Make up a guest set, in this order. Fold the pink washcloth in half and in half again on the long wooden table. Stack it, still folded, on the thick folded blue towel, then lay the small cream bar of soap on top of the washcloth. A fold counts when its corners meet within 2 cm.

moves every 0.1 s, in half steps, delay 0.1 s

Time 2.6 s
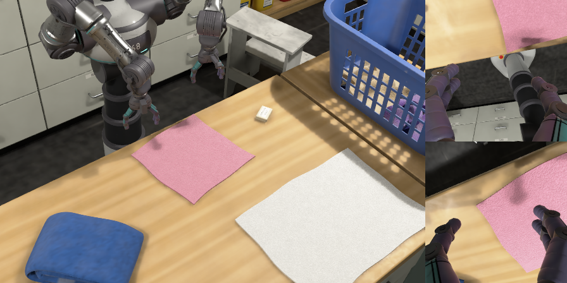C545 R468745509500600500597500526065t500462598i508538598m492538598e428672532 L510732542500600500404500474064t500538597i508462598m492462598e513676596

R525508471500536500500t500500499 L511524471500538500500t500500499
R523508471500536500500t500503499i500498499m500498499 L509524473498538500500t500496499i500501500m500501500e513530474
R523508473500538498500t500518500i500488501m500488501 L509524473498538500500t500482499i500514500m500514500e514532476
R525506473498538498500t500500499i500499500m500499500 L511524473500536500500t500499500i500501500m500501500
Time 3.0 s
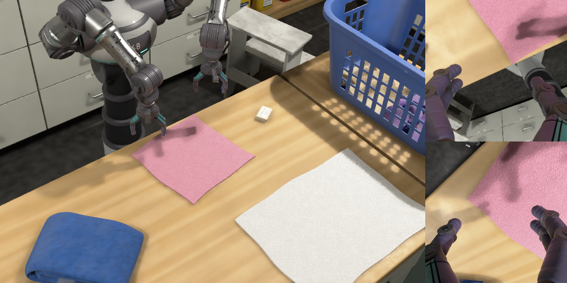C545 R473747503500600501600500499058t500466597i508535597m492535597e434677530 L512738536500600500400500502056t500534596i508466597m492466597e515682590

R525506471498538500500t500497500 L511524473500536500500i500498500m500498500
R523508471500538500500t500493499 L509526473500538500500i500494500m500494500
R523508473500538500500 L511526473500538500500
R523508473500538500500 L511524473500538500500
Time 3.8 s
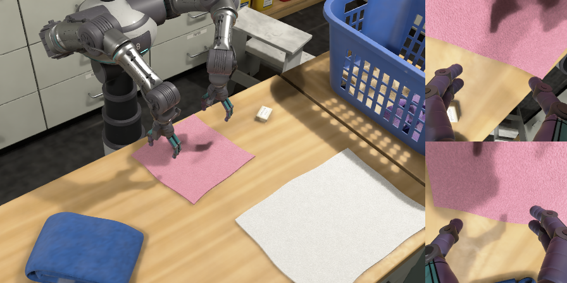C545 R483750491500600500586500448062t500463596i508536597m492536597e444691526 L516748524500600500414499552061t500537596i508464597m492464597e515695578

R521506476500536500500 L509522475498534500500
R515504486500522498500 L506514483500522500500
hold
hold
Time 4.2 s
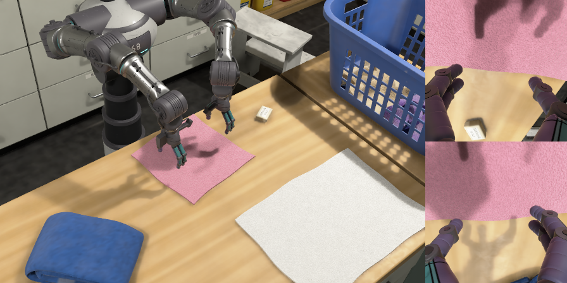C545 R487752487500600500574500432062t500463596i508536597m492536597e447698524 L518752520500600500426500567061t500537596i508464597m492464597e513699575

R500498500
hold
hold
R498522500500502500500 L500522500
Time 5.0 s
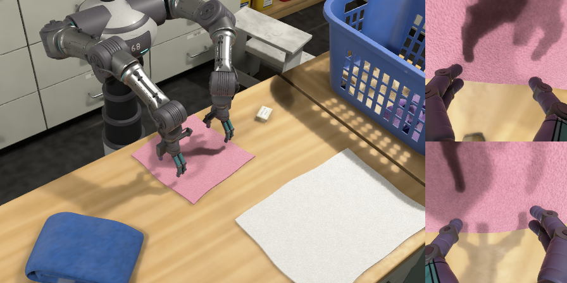C545 R487762487500600500573500432062t500463596i508536597m492536597e448702523 L518762520500600500427500568061t500537596i508464597m492464597e514704574

R500532500 L500530500
R500516500 L500518500
hold
Li500499500m500499500
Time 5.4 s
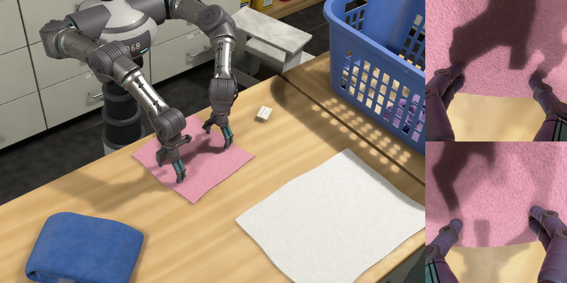C545 R486765487501600500573499432062t500463596i508536597m492536597e448705523 L518765520500600500427500568061t500537596i508464597m492464597e515707573

hold
Rt500504500i500498500m500498500 Lt500498500i500502500m500501500
Rt500507500i500495500m500495500 Lt500495500i500505500m500505500
Ri500494500m500494500 Li500506500
Lm500506500
Rt500503501i500494501m500494501 Li500506500
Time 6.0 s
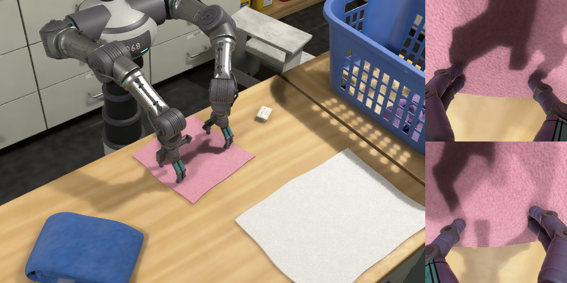C545 R487765487501600500573499432055t500467595i508533596m492533596e448705523 L518765520500600500427500568058t500535596i508466596m492466596e515707573

Ri500494501m500494501 Lt500496500i500506500m500506500
R500504500500500502500 Li500507501m500506501
Rt500503500i500495500m500495500 Lt500496500m500506501
Rt500504500i500495500m500495500 Li500506501m500506501
Lt500496500
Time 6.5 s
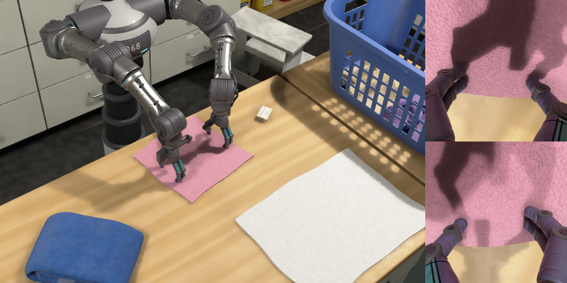C545 R487765487500600500573500432052t500467596i508530597m492530597e448705523 L518765520500600499427500568054t500533596i508468596m492468597e515707573

Rt500504500i500495500m500495500 Lt500496500
Rt500504500i500495500m500495500 Lt500496500
Rt500504500i500495500m500495500 Lt500496500i500505500m500505500
Rt500505500i500495500m500495500 Lm500501500
Ri500495500m500495500 Lt500496500i500505500
Rt500505500i500495500m500495500 Li500506500
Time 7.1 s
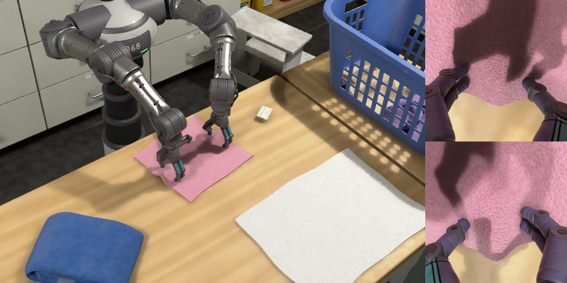C545 R487765487500600500573500432042t500472596i508526596m492525596e448705523 L518765520500600499427501568048t500529595i508470596m492469596e515707573

Rt500505500i500495500m500495500 Lt500496500
Rt500505500i500495500m500495500 Lt500495500
Rt500505500i500495500 Lt500495501
Rt500505500i500495500m500495500 Lt500495501
Rt500505500i500495500 Lt500495500
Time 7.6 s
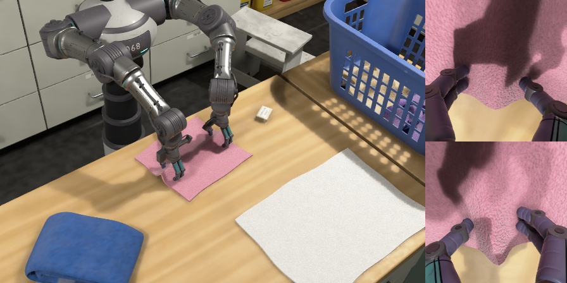C545 R487765487500600500573500432035t500476596i508523597m492522596e448705523 L518765520500600500427500568044t500526596i508471596m492469596e515707573

Rt500505500m500495500
Rt500505500i500495500 Lt500495500i500505501
Rt500505500m500496500 Lt500495500
Rt500505500i500495500m500496500 Lt500495500i500501500
Rt500505500i500495500m500496500 Lt500495500
Rt500505500i500495500m500496500 Lt500495500
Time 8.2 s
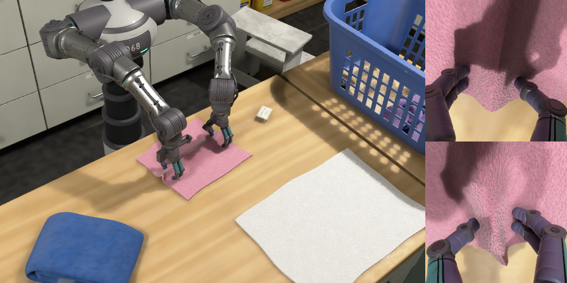C545 R487765487500600500573500432027t500481596i508519597m492518596e448705523 L518765520500600500427500568040t500521596i508471596m492469596e515707573

Rt500505500i500495500m500496500 Lt500495500
Rt500505500i500495500m500496500 Lt500495500i500501501
Rt500505500i500495500m500496500 Lt500495500
Rt500505500i500495500m500496500 Lt500494500
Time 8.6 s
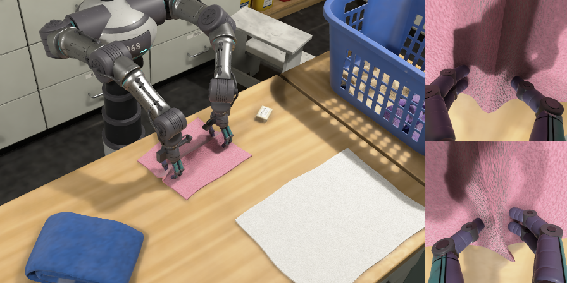C545 R487765487500600500573500432018t500486596i508516597m492515596e448705523 L518765520500600500427500568037t500518596i508471596m492469596e515707573

Rt500504500i500495500m500496500 Lm500501500
Rt500504500i500495500m500496500 Lt500494499
Rt500504500i500495500m500495500 Lt500494499
Rt500505500i500494500 Lt500495500
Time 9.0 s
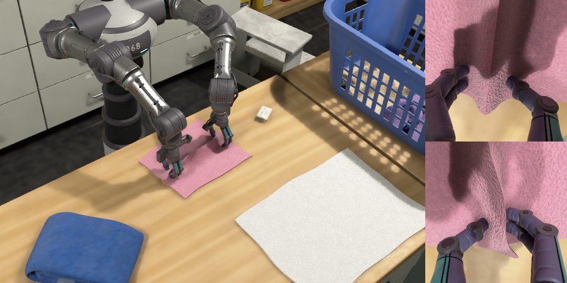C545 R487765487500600500573500432011t500490596i508513597m492511597e448705523 L518765520500600500427500568031t500512596i508471597m492469596e515707573

Rt500505500i500494500m500495500 Lt500496500
Rt500503500i500494500m500495500 Lt500496500
Rt500501499i500493499m500494500 Lt500495500
Ri500492499m500493499
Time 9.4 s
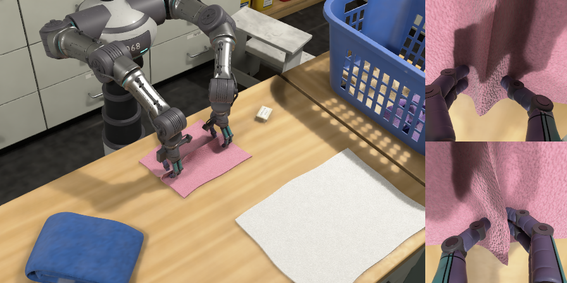C545 R487765487500600500573500432009t500491597i508511598m492510598e448705523 L518765520500600499427500568027t500508596i508471597m492469596e515707573

Rt500501499i500497499m500492499 Lt500496500
Rm500492499 Lt500495500
Rt500506498i500493498m500494498
Rt500516492i500485494m500487493 Lt500495500
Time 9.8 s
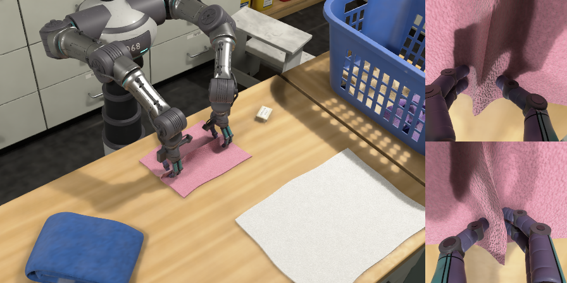C545 R487765487500600499573499432008t500490597i508509598m492507598e448705523 L518765520500600499427500568021t500502596i508471597m492469596e515706573

Rt500524485i500479489m500480488 Lt500496500
Rt500527481i500477486m500478486 Lt500492495i500509499m500509500
Rt500526482i500480488m500480488 Lt500484488i500518497m500519498
Lt500480482i500525494m500525495
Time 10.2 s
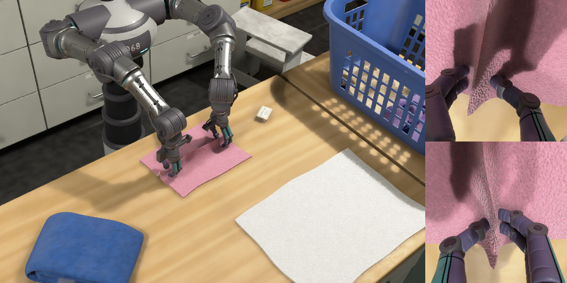C545 R486765487500600500573500432003t500491596i508505596m492505596e448705523 L518765520500600499427501568012t500496593i508473596m492472596e515707573

Rt500525483 Lt500485487i500521495m500521495
Lt500485488m500519495
Li500519495
Lt500484487i500520495m500520495
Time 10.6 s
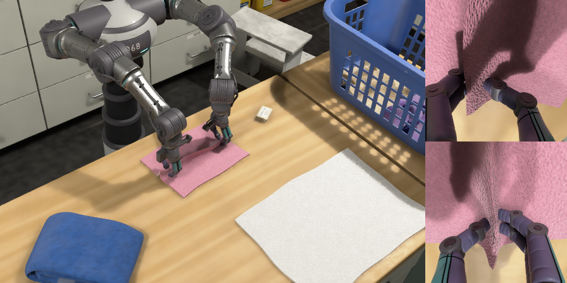C545 R486765487500600500573500432003t500491596i508505596m492505596e448705523 L518765520500600499427500568003t500492592i508478596m492478596e515707573

Lt500483485i500521494
R502492498 L500492500t500483485
R504470498 L504468498m500520494
R510448497498500496500 L509448493498502496500
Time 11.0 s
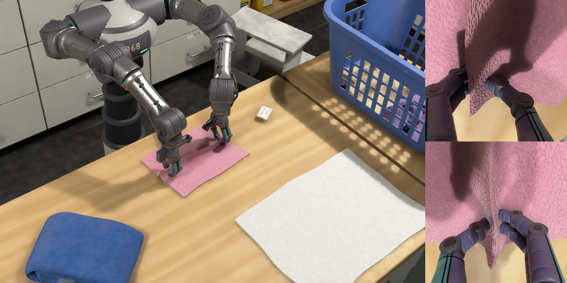C545 R487764487500600500573500432003t500491596i508505596m492505596e448704523 L518764520500600500427500568002t500493593i508479596m492479596e514705573

R512438501491504491500 L513440495491504491500
R517440504484508486500 L521442494484506486500i500521493
R521444506480510480500 L530444495480510480500
R525446505477512476500 L537448492478512478500
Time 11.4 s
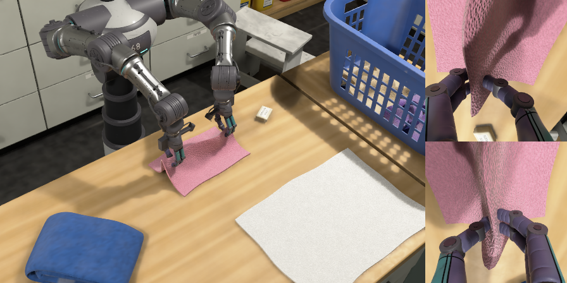C545 R490752487507599492570489430002t500492596i508505596m492505596e447693527 L522752518508599492429511570002t500493593i508479596m492479596e515697577

R531448505475514477500 L545450489476514479500
R533458505474514479500 L549456489476514479500e517482526
R529470507474512479500 L543468491475512477500e519486528
R519482506480508482500 L530480495480510482500e513486523
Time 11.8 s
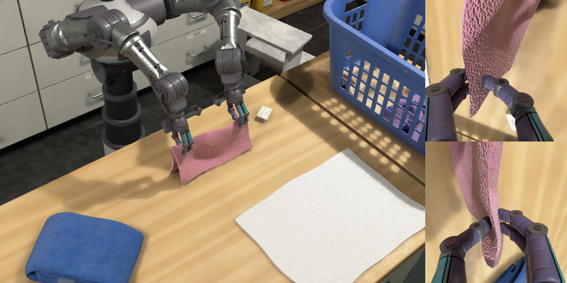C545 R497742488522594472559465428002t500492595i508505596m492506597e447685535 L532742516522594473440534572002t500492593i508479597m492479596e518692583

R506492503491504491500 L512492497489506491500e505492511
L502498498
hold
hold
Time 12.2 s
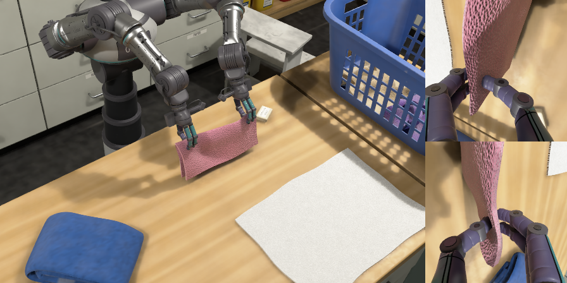C545 R498740488527590466555457429002t500492595i508505596m492506597e447684537 L535740515526590466445543572002t500492593i508479597m492479596e519691584

hold
hold
R482516522493500495500 L481516526493500495500
R467532546487500491500 L461534550487500489500
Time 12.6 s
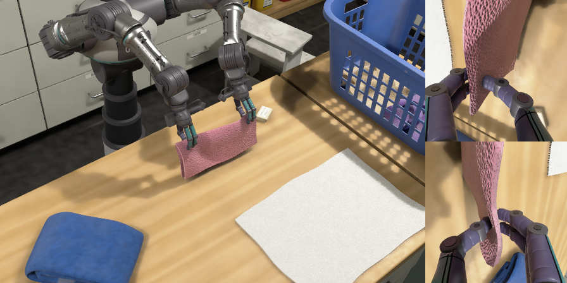C545 R498741488527590466555456429002t500492595i508505596m492506597e447682539 L534741515527590465445544571002t500492593i508478597m492479596e519690586

R460538557483500488500 L453544563483500488500e494454537
R461542550482500486500 L454548561483498488500e486464522
R465544544484500486500 L459548553485500488500e487478509
R468542542487500487500 L465546546485500490500t500484486
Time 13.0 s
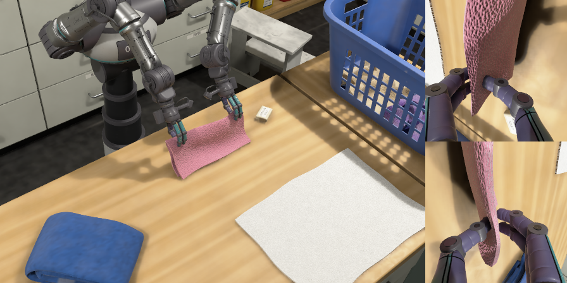C545 R490749499535582455551443435002t500493595i508506597m492506597e446677549 L525750528535582455450557565002t500492592i508478597m492479596e517682591

R470540541485500488500m500479487e502500504 L467544544485500490500
R466542542483500488500e496504478 L467544544483500488500
R462542538481502488500e496510466 L464540542480500486500
R466536542480502486500e502520462 L464532542480500486500
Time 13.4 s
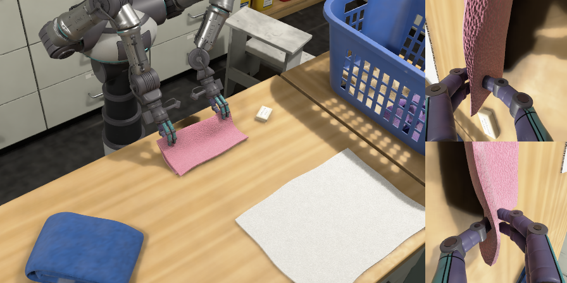C545 R482759509543571445544430444002t500493595i508506597m492506597e446678546 L517761538543571445456570557001t500491592i508478597m492479596e521687590

R468528540482502486500e506524463 L468522540482500486500
R472520535485500488500e509526469 L472514535485500488500
R481510526489500491500e508522479 L481508526489500491500
R491504513 L491504513494500497500
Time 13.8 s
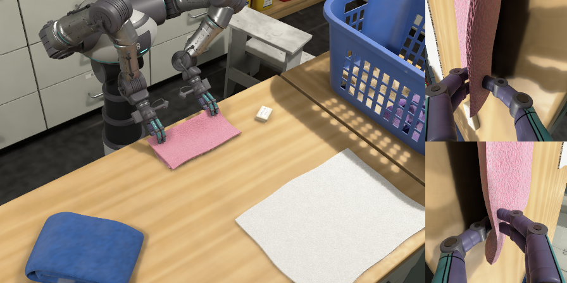C545 R477764516548562438538421451002t500493595i508506597m492506597e448682540 L512764545548562438462579549002t500491592i508478597m492479596e521694586

R498500504498500498500
L500500500
hold
Rt500523484
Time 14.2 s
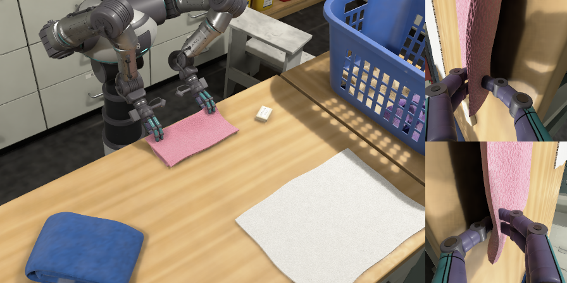C545 R476764517549560437537420452002t500493595i508506597m492506597e448683540 L511764546549560437463580547001t500491592i508478597m492479596e522694585

Rt500513494i500491496m500490496 L500498500t500496498i500514498m500512499
R500496500t500486505i500518504m500518504e493500489 L500496500t500527509i500493503m500491503
Rt500462502i500538501m500539501e488498483 L498494500t500552506i500478501m500478501
R498496498t500459500i500541499m500543498 Lt500556500i500472498m500472498
R498496500t500464496m500529495e491500487 L500496500t500540495i500480497m500480497
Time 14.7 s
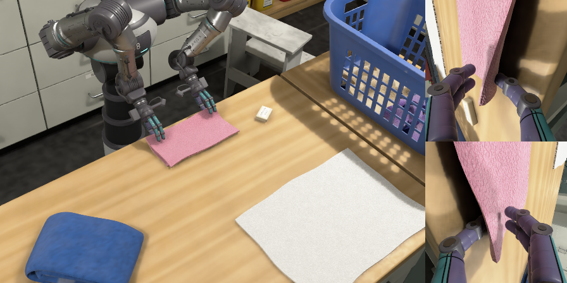C545 R477762516549560437536420453044t500482600i508536600m492537601e446682538 L511763545549560436463580547045t500516600i508460599m492460599e521693586

Rt500461492m500512496e490502483 L498502502t500543491
R498504502t500456487 L498504502t500546487
R496502502502500504500t500455485e493502487 L496504504504500502500t500549482
R491500509511500511500t500455484 L493500511513500511500t500551479
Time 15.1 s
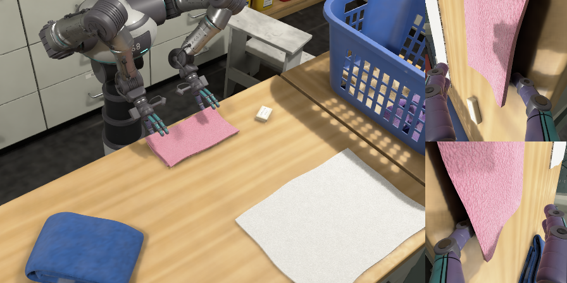C545 R477761516549559436536419453062t500476600i508549597m492549597e444682535 L511761545549559436464581547059t500522601i508451597m492451597e521692587

R486498516522500518500t500456483 L488494519526500519500t500549479
R486492518528500521500t500458483 L486490522533500525500t500546479
R488488515530500521500t500462482 L488486515531498525500
R490480505532496515500t500467482 L492476499523490526500t500528483
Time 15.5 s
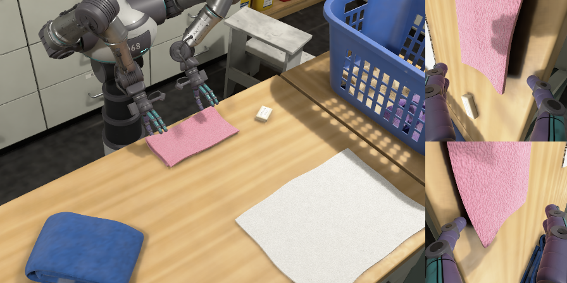C545 R474759519540576448546435440084t500446594i508549597m492549597e437674538 L509759549539577450452563561083t500565587i508451597m492451597e520683594

R495468490531494505500t500490494 L496462484513480527500t500492506
R494460483529494493500t500512509 L494462479503474528500t500482513
R493464477527492485500t500517512 L493468477499470524500t500483512
R493470475526492481500t500514508 L495472476496468521500t500490506
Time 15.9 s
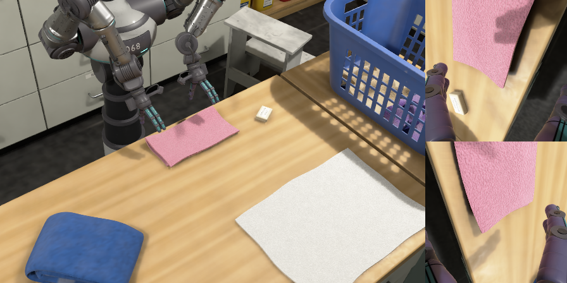C545 R473752516544584468548447430084t500443592i508549597m492549597e425668536 L508751545531586460431549553083t500555594i508451597m492451597e517678597

R493474473526492479500 L495476476496468521500t500495502
R493476475526492479500 L495482476498468520500
R493480475526492479500t500501501 L497488476500468520500
R493488473526492481500 L497494476500468520500
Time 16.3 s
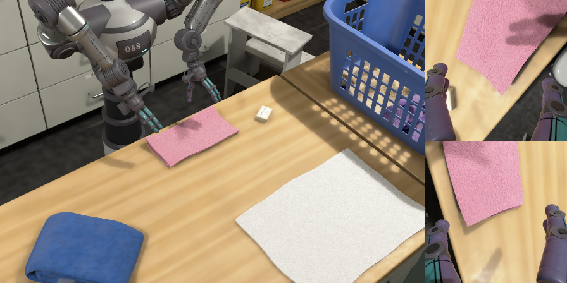C545 R472747511558580487545455423084t500450596i508549597m492549597e411671527 L507748540527590466414538534083t500550596i508451597m492451597e516678596

R493492475526492483500 L495496476502468520500
R493494475528492483500 L495498476504468518500
R493496475528492483500 L498500478504466518500
R493496475526492483500 L495500476504466518500
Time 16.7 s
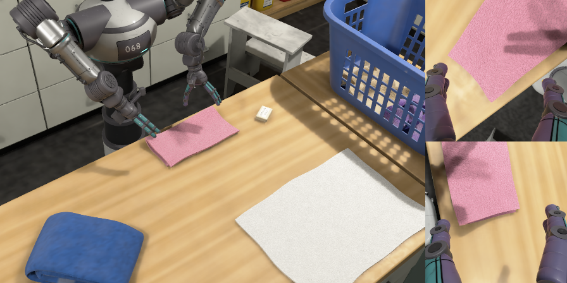C545 R470745506568573506544466417084t500450596i508549597m492549597e404676520 L506747535521594474404525512083t500550596i508451597m492451597e515680592

R493496477526492483500 L495502476504466518500
R493496475528492483500 L498502478506466517500e502522478
R493498475528492483500 L498502478506466515500
R493498477528492483500 L497504476506466515500
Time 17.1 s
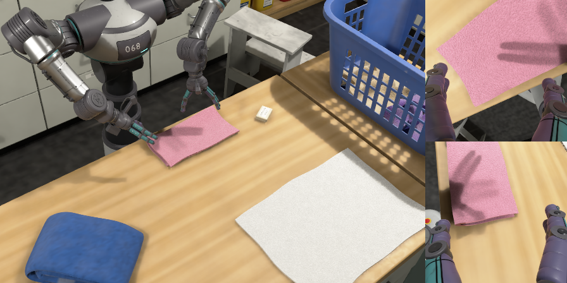C545 R469744501575562522546476414084t500450596i508549597m492549597e401683515 L505748531515597481401514491083t500550596i508451597m492451597e515684587

R493498477526492481500 L495504476508466515500
R495498476526492481500 L496506478507466513500
R495498476526492483500 L496508478507466513500
R493500475528492483500 L495510476509466511500
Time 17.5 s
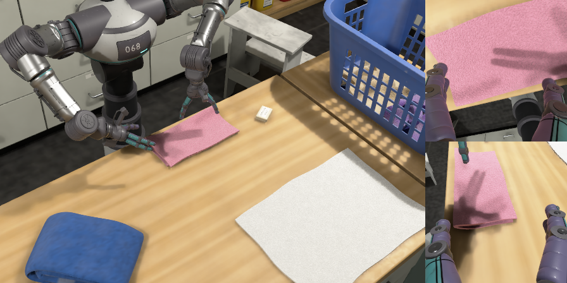C545 R468744496581544540549488414084t500450596i508549597m492549597e400692510 L504749525507599490407503464083t500550596i508451597m492451597e513688581

R493500475528492481500 L495510476509466511500
R495502476526492481500 L495512476511464511500
R496502478524492483500 L498512478511466509500
R497500486517494488500 L498508486507478505500
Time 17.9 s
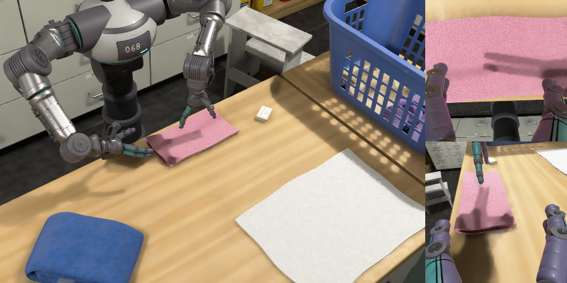C545 R467744491582526550552498415084t500450596i508549597m492549597e403702505 L503751521502600498417500444083t500550596i508451597m492451597e509694574

hold
hold
hold
R500500500 L500500500
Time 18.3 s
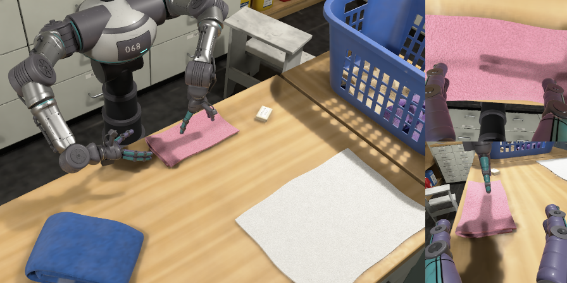C545 R467744490582521553554500416084t500450596i508549597m492549597e404704505 L503752520500600500421500439083t500550596i508451597m492451597e508695573

L500510498
L498530496e505522493
L498544496
L500546496
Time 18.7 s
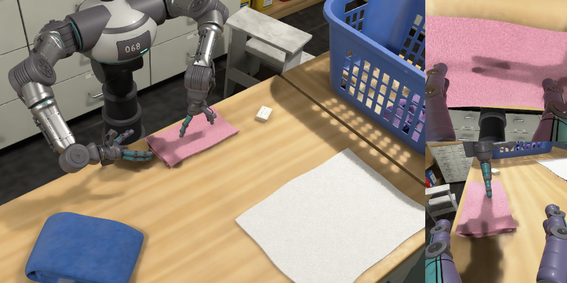C545 R467744490582521553554500416084t500450596i508549597m492549597e404704505 L503759519500600500421500439083t500550596i508451597m492451597e509698572

L500542498
L500534500
L500522500
L500510500
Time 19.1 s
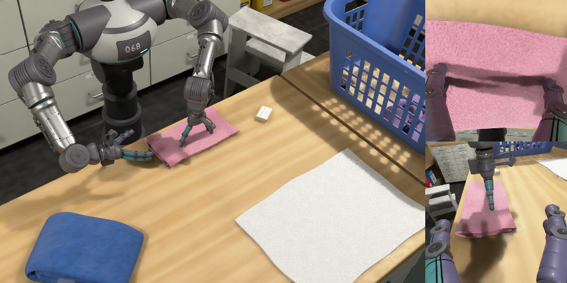C545 R467744490582521553554500416084t500450596i508549597m492549597e404704505 L503764519500600500421500439083t500550596i508450597m492450596e509702571

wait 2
L500506502t500498500i500502500m500502500
Lt500494500i500505500m500506500
hold
Lt500493501i500507501m500507501
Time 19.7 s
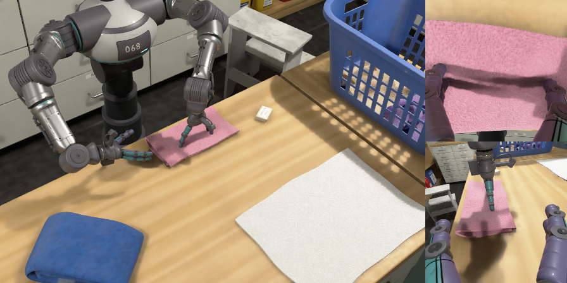C545 R467744490582521553554500416084t500450596i508549597m492549597e404704505 L503765519500600500421500439083t500549595i508451596m492452595e509702571

Lt500492501i500508501m500508501
Li500508501m500509501
Lt500493501i500508501
Lt500493501i500508501m500508501
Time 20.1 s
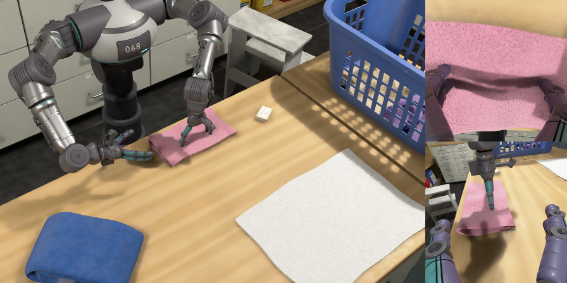C545 R467744490582521553554500416084t500450596i508549597m492549597e404704505 L503765519500600500421500439078t500545595i508456596m492456595e509702571

Li500508501m500508501
Li500508501m500508501
Lt500494501i500508501m500508501
Li500508501m500508501
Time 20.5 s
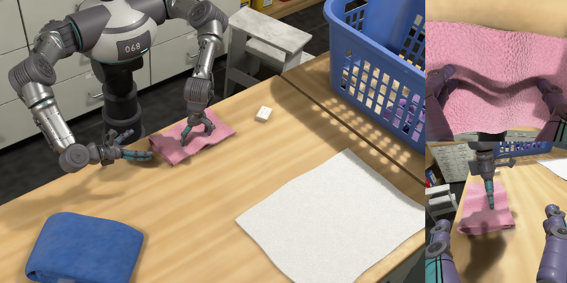C545 R467744490582521553554500416084t500450596i508549597m492549597e404704505 L503765519500600500421500439071t500543595i508461596m492461596e509702571

Li500508501m500508501
Lt500494501i500508501m500508501
Li500508501
Lt500494501m500507501
Lt500494501i500507501m500507501
Lt500493501
Li500507501
Lt500493501
hold
